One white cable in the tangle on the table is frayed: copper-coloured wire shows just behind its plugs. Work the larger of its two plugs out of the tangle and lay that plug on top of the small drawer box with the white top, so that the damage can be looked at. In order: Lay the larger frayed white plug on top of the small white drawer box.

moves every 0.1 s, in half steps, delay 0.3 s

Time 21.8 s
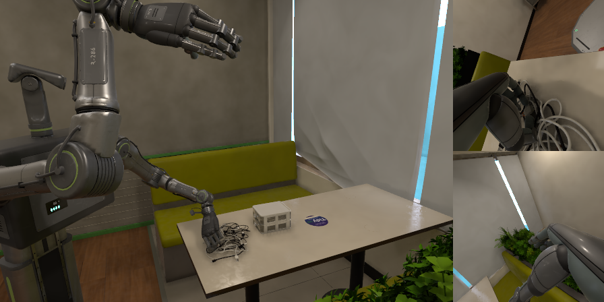C514 R494481419562552558572489432114t518487647i525624648m505625649r485625645l467623622e432537381 L481694555541591493518500598013t520466627i521422629m507448588r488452579l474453571e396624622

hold
Lt501501501i500501500
Lt501498499i500503498m500500499r500500499l500500499
L501506502t502495499i501505498m500500496r500500496l501500497
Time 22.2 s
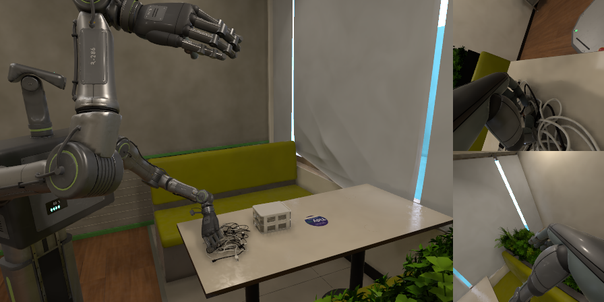C514 R494481419562552558572489432114t518487647i525624648m505625649r485625645l467623622e432537381 L481694555541591493518500598010t520465628i521424630m507448588r488452579l474453571e396624622

Lt502494499i501506498
L501502502m500500496r500500496l501499497
Lm500500496r500500497l501499497
L499500498t501496499i500504499m500500496r500500497l501499497
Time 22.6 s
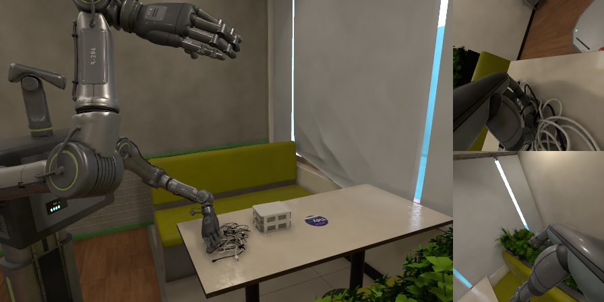C514 R494481419562552558572489432114t518487647i525624648m505625649r485625645l467623622e432537381 L482694555541591493518500598007t520463627i521427629m507448585r488452576l475453569e396624622

Lm500500496r500500497l500500497
L497500499t501496499i501504499m500500496r500499497l500500497
Lm500500496r500499497
Lt501496499i501504499m500499497r499499497l500499497
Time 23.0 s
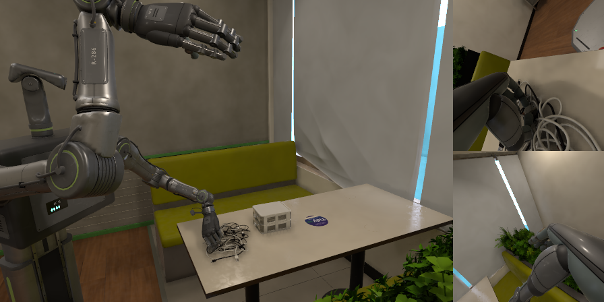C514 R494481419562552558572489432114t518487647i525624648m505625649r485625645l467623622e431537380 L482694555541591493518500598004t520460626i522429628m508448580r489452572l475452565e396624622

Lt501495499
Lm500498499r499499498
Li500504499m500499499r500498499l500499499
Lr500498499
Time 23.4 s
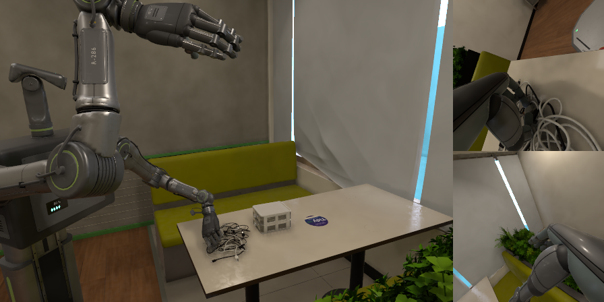C514 R494481419562552558572489432114t518487647i525624648m505625649r485625645l467623622e431537380 L482694555541591493518500598004t520460626i522430628m508447575r488451568l474451561e396624622

Lt501495499i501505499r500498499
hold
hold
Lt501494498
